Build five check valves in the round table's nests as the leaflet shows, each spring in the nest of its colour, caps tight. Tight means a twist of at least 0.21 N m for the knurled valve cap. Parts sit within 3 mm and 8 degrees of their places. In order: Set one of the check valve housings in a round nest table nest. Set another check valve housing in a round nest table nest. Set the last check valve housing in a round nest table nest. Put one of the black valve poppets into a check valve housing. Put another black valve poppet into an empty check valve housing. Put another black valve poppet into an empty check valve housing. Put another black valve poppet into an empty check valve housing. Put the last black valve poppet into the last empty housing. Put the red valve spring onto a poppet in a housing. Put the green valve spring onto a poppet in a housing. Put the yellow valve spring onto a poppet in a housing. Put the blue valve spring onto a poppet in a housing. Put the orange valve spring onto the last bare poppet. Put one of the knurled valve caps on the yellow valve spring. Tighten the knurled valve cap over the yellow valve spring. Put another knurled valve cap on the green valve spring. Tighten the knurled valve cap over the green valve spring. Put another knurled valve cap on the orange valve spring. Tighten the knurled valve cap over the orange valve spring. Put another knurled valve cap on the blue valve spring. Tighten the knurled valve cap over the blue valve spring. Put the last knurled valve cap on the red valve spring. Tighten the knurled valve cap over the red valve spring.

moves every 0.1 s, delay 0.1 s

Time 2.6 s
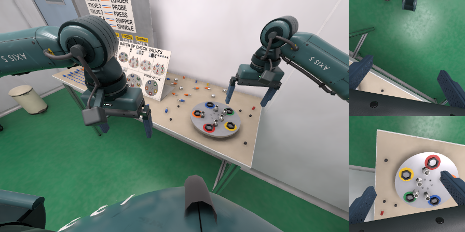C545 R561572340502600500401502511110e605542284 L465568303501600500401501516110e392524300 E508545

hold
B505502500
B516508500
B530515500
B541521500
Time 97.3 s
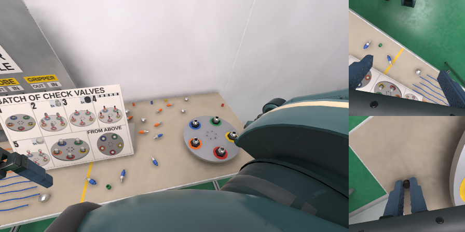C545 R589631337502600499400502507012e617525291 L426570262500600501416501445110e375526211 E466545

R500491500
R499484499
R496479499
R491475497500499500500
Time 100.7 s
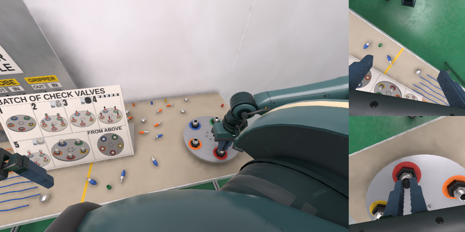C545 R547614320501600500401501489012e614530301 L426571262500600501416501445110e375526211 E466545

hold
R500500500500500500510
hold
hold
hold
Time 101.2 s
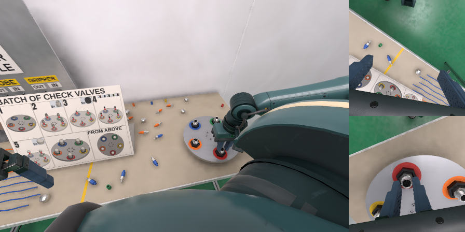C545 R547614320501600500401501489022e614530301 L426571262500600501416501445110e375526211 E466545

hold
hold
R500495501
R501491503
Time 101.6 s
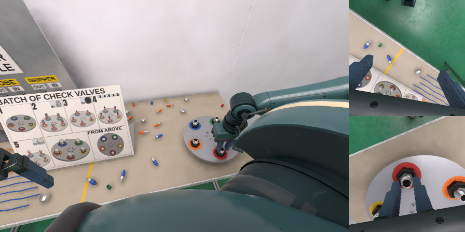C545 R547614320501600500401501489022e614530301 L426571262500600501416501445110e375526211 E466545

R505493515500503500500
R508497528500506500500e501504499
R511499536500507500500
R512500538500507500500
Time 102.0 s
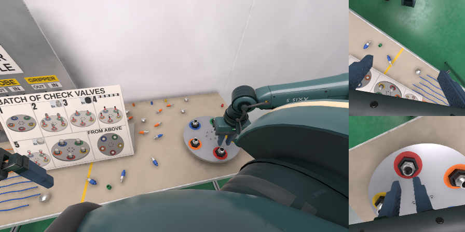C545 R549611326501600499400501494022e614530300 L426571263500600501416501445110e375527212 E466545

R512500539500507500500
R511500540500508500500
R511500541501508500500
R512501540501508500500
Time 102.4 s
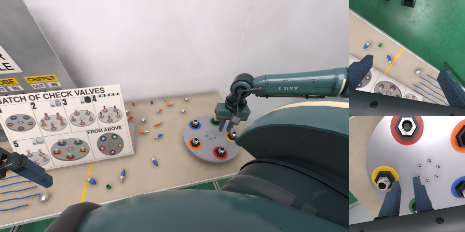C545 R554611343501600499400501505022e613532303 L426570262500600501416501445110e375526211 E466545

R512501538500508500500
R512501539500507499500
R513501539501507499500
R513501538501508500500
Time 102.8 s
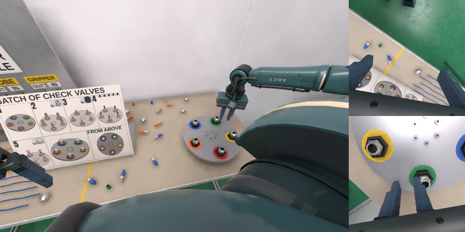C545 R559611358501600499401501516022e610536309 L426570262500600501416501445110e375526211 E466545

R513500538500508500500
R512501538500507500500
R511505537501507499500
R511509537501507499500e482511519
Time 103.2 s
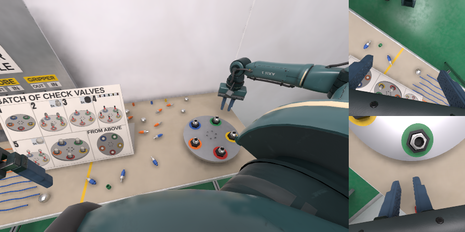C545 R565611375501600498404501527022e605542316 L426570262500600501416501445110e375526211 E466545

R511512538501506500500
R511514538501505500500
R511515538501505499500
R511514536501505499500
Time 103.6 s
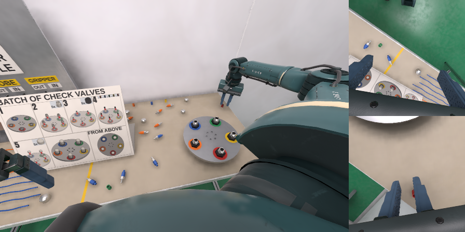C545 R570616392501600498407501536022e596549325 L427571263500600501416501445110e375527212 E466545

R509514528501504499500
R506514520501503500500
R503512510
R501509503
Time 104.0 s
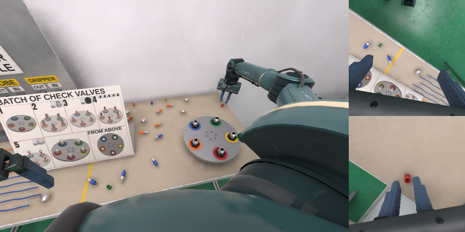C545 R574623406501600498410501543022e583555333 L427571263500600501416501445110e375526212 E466545

R501505500500500499500
hold
hold
hold
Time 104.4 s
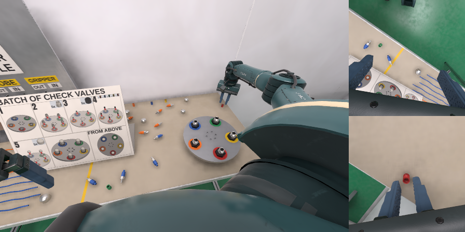C545 R575626407501600499410502543022e581556334 L427571263500600501416501445110e375526212 E466545

hold
R500502500
R500504500
R499505500
R500505500501501500500
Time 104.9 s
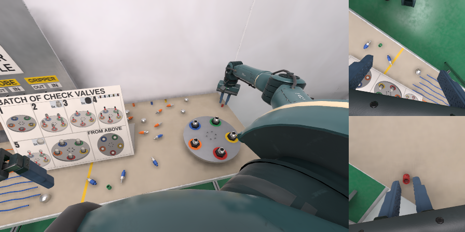C545 R575626407501600499410502543022e581556334 L427571263500600501416501445110e375526212 E466545

R500506500
R501506500
R500505500
R500504500
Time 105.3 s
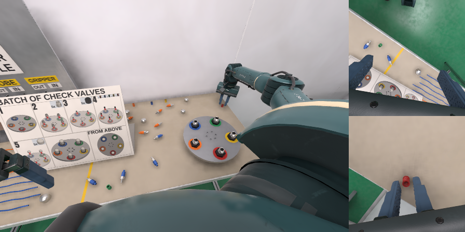C545 R575629407501600499410501544022e580557334 L427571263500600501416501445110e375526212 E466545

R500504500
hold
R500501500
hold
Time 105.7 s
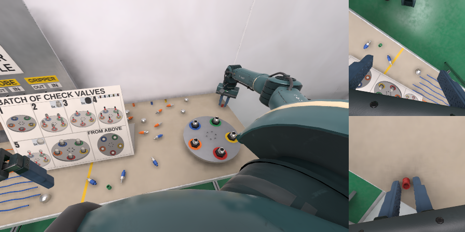C545 R575631407501600500410501544022e580558334 L427571263500600501416501445110e375526212 E466545

hold
R500500500500500500488
hold
hold
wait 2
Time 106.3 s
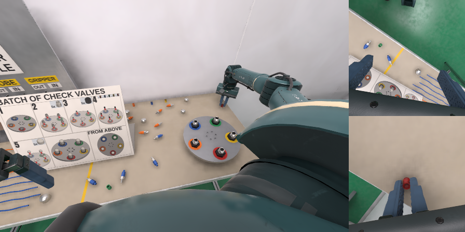C545 R575631407501600500410501544012e580558334 L427571263500600501416501445110e375526212 E466545

R500500500500500500497
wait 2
R500496499
R500491499
R500484498
R498479496
R497474490499498500500
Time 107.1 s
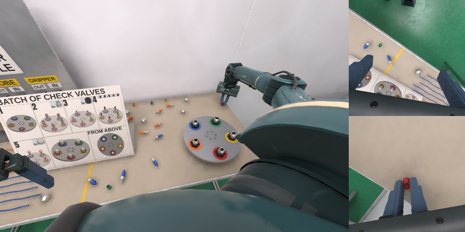C545 R575627407501600500410501544012e582556333 L427571263500600501416501445110e375526212 E466545

R495472484499497500500
R494472479500497500500
R492474475500496500500
R491482470500495500500
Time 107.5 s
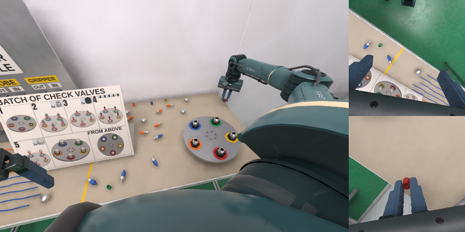C545 R573615400502600500409502540012e592550328 L427571263500600500416501445110e375526212 E466545

R489492466499495500500
R488498462499494501500
R487500461499494501500
R488500461499494500500
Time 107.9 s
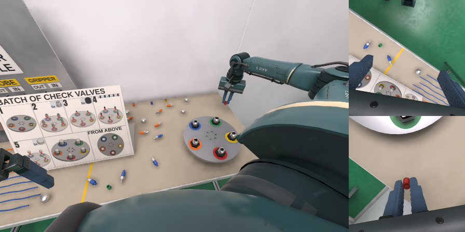C545 R568610386502600500406502533012e602544320 L427571263500600500416501445110e375526212 E466545

R487501461499494500500
R487501460499494500500
R487500460500494501500e512491483
R488500461500494501500
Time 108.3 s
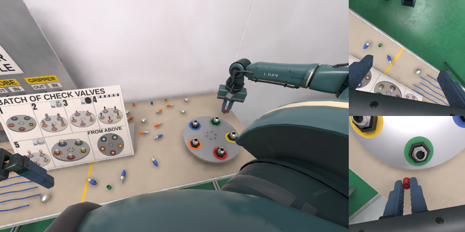C545 R563610369502600500403502524012e609538312 L427571263500600500416501445110e375526212 E466545

R488500461499493500500
R489500462499493500500
R489501463499494500500
R488501463500494500500
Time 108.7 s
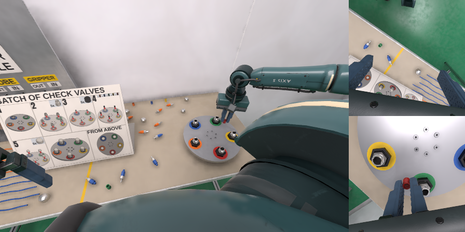C545 R557609351502600500401502514012e612533305 L426570262500600500416501445110e375526211 E466545

R488501462500494501500e504496490
R488500461499494501500
R488500462499494500500
R488501463499494500500
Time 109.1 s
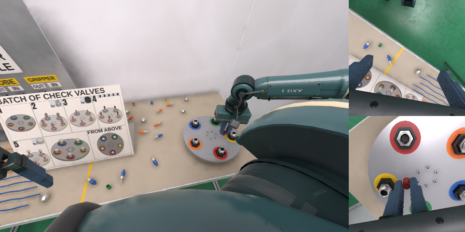C545 R552610337502600500400502507012e614531300 L426570263500600501416501445110e375526211 E466545

R488500466500494500500
R493502478
R497504492
R499503499
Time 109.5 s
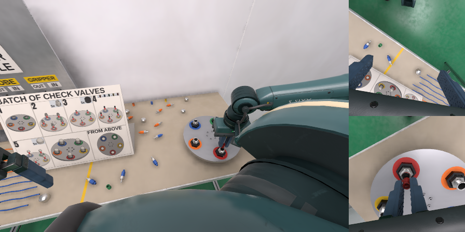C545 R547610321502600500400502498012e614530300 L426570262500600501416501445110e375526212 E466545

R500501500
hold
hold
hold
hold
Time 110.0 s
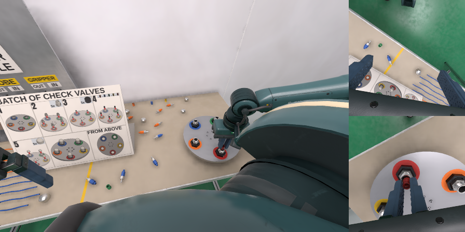C545 R547611321502600500400502498012e614530300 L426570263500600501416501445110e375526212 E466545

R501501500
hold
R501501499
hold
hold
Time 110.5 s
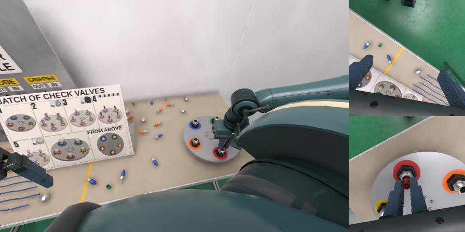C545 R547611320502600500400502498012e614530300 L426570262500600501416501445110e375526211 E466545

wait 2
R500501500
hold
R500502500
R500502500
R500503500
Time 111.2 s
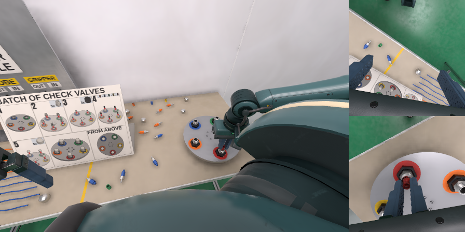C545 R547611320502600500400502498012e614530300 L426570262500600501416501445110e375526211 E466545

R500503500
R500503500
R500502500
hold
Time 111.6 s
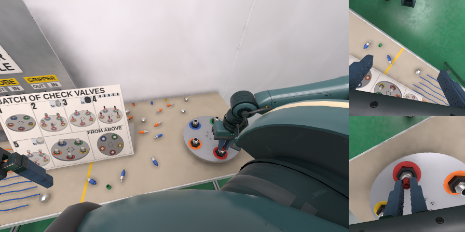C545 R548613320502600500400502498012e614530300 L426570262500600501416501445110e375526211 E466545

R500501500
hold
hold
hold
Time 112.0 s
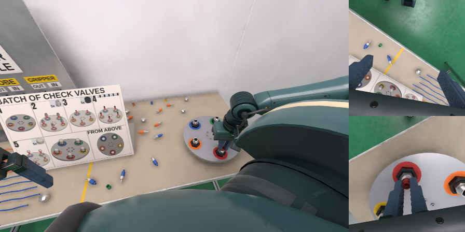C545 R547613320502600500400502498012e614530301 L426570262500600501416501445110e375526211 E466545

R500500500500500500510
hold
hold
hold
hold
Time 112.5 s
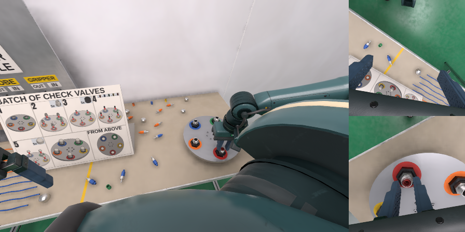C545 R548613320502600500400502498022e614530301 L426570262500600501416501445110e375526211 E466545

hold
R499498500 L495500494500498500500
R499496501 L489500486500497500500
R497493502500499500500 L482500478500495500500
R494493502500498500500 L478499473500493500500
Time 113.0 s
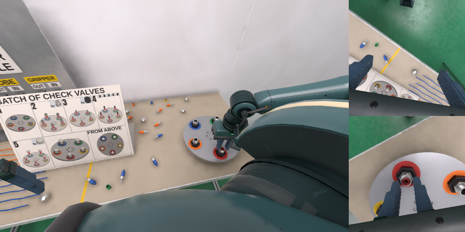C545 R547612320502600500400502498022e614530300 L423570258500600501418501442110e374527207 E466545

R490494501500496500500 L475500471500493500500
R487496500500494500500 L474501470500493500500
R485497500500493500500 L474500470500493500500
R485497501500493500500 L475499470499493500500
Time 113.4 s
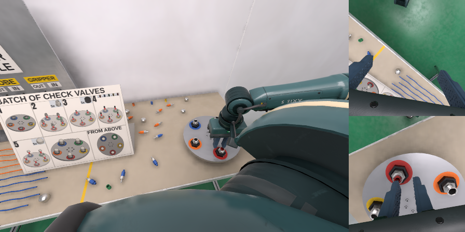C545 R543610321502600500400502492022e613533304 L414570247501600501424501435110e375531187 E466545

R485497501500493500500 L476500470499493500500
R485497500500493500500 L476501470499493500500
R485497499500493500500 L476500471500493501500
R485497500500493500500 L475500471500493501500
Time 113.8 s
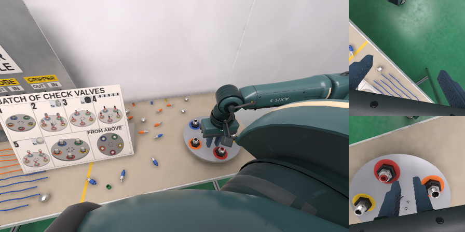C545 R536608321502600500402502480022e609538310 L402570232501600501432501426110e381536167 E466545

R486497501500494500500 L476501471500493500500
R486497500500494500500 L476501470499493500500
R485497500500493500500 L476500470499493500500e522510475
R485497500500493500500 L476500472500493500500
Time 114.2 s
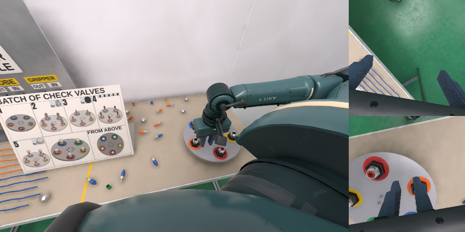C545 R529607321502600500404502471022e604542316 L392570219501600501441501420110e391540152 E466545

R488498500500495500500 L481500478500494501500
R491498500500496500500 L487500483499496501500
L493500491e507497493
L497500497500499500500
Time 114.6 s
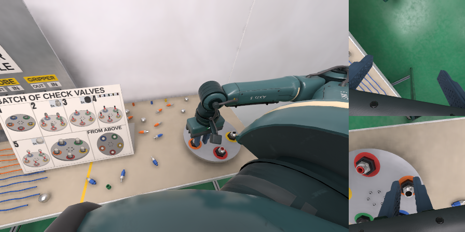C545 R525606321502600500407502464022e600546321 L385570211500600501447501415110e398542144 E466545

hold
hold
hold
B504505500
B512512500
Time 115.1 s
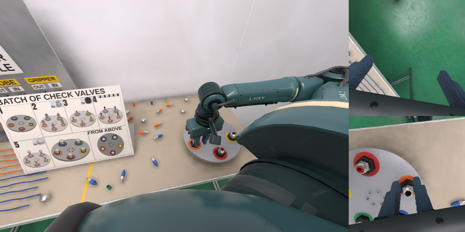C545 R525607321502600500407502463022e599546321 L384571210500600501447501415110e399542143 E466545

B520520500
B525526500
B528530500
B529530500
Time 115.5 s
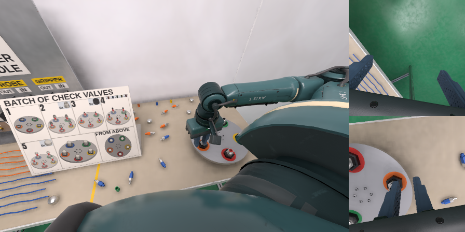C545 R523607316502600500407502465022e598546315 L381571207500600501446501416110e395542140 E466545

B526527500
B521521500
B513514500
R501500500500500501500
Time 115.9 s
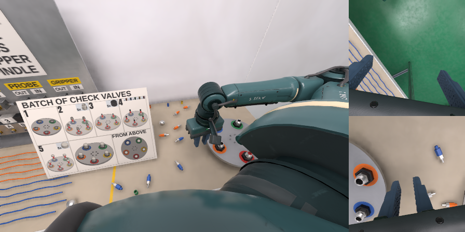C545 R525605317502600500407502464022e601545316 L384569207501600501447501415110e399540140 E466545

hold
hold
hold
hold
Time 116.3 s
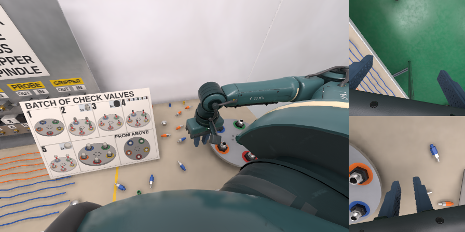C544 R522602320501600500407501464022e597542319 L381566210500600501447501415110e395538143 E466545

R500500499
hold
hold
hold
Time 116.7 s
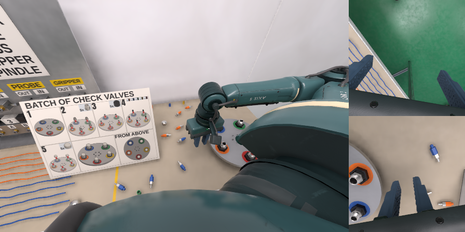C544 R521606321501600500407501464022e596545321 L381570211500600501447501415110e395541144 E466545

R494502495500498500500
R486504489500497500500
R478506482500495500500
R473506478500493500500
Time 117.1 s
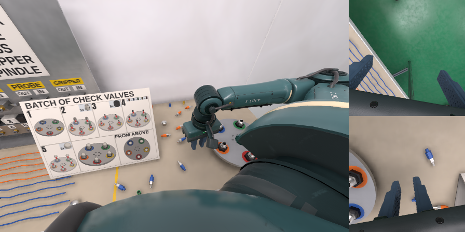C544 R517607318501600500408501461022e593548324 L381570211500600501447501415110e395541144 E466545

R471507476500492500500
R470508476500492500500
R471508476500493500500
R470507476500493500500
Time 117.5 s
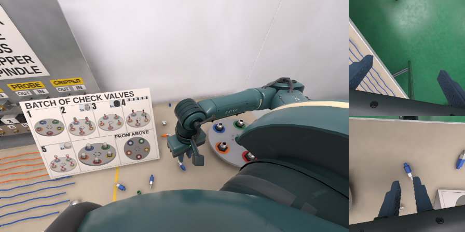C544 R504610308501600501413502450022e578559332 L381570211500600501447501415110e395541144 E466545

R470507477500492500500
R469508477500492500500
R468508479500493500500
R467509482500493500500
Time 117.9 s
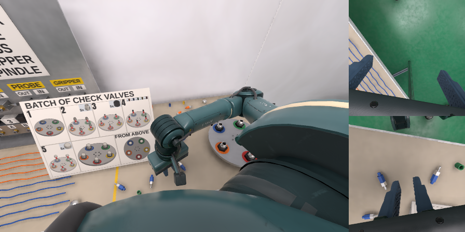C544 R491614297502600501420502441022e557569336 L381570211500600501447501415110e395541144 E466545

R466510483500493501500
R467510484500494501500
R466510485500494500500
R467511486499493500500
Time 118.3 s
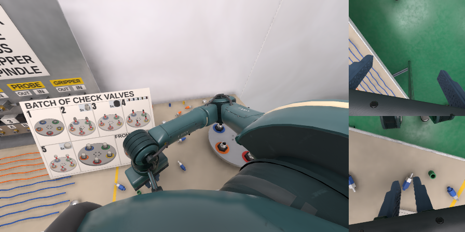C544 R476618290502600501426502433022e538575335 L381570211500600501447501415110e395541144 E466545

R474512489499495500500
R483512492500497501500
R491510496500498501500
R498508499
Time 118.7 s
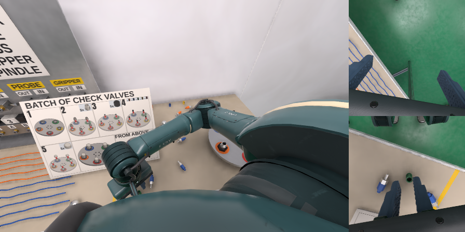C544 R467623286502600501430502428022e526578332 L381570211500600501447501415110e395541144 E466545

R500505500
hold
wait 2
R500501500
R499502500
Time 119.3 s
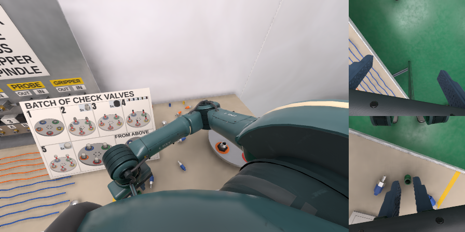C544 R466625286501600501431501428022e526579331 L381570211500600501447501415110e395541144 E466545

R499504501
R499505501
R499506501
R499506501
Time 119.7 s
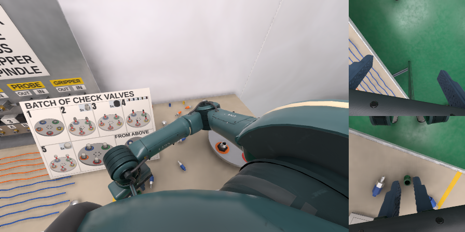C544 R466626286501600501431501428022e526579331 L381570211500600501447501415110e395541144 E466545

R499505500
R499505500
R499505499
hold
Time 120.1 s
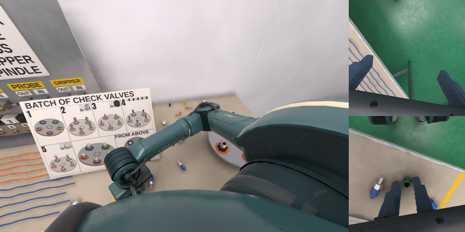C544 R465629286501600501431501428022e526580331 L381570211500600501447501415110e395541144 E466545

R500501500
hold
hold
R500500500500500500488
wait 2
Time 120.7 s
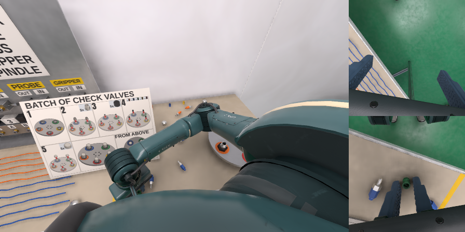C544 R465630286501600501431501428021e526580330 L381570211500600501447501415110e395541144 E466545

R500500500500500500497
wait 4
R500496500
R501491500
R502485501
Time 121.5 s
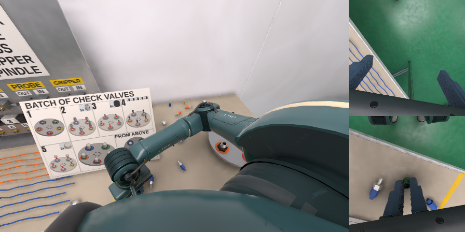C544 R465629286501600501431501428012e526580331 L381570211500600501447501415110e395541144 E466545

R504482503
R511483509500502500500
R519487515500505500500
R527489522500507500500
